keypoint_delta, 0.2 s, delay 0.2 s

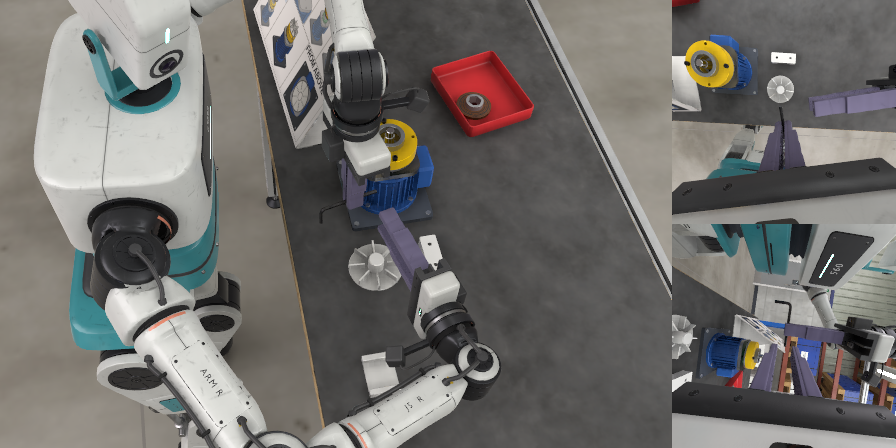R 94 967 647, -40 2 92, -1 -100 2, 24. L 40 960 692, 1 100 0, 39 0 -92, 4. Base. Camera 1212, 1 83 56, 100 -1 0

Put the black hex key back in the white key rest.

R483502544500495501501495499 L500500501497500503501500495
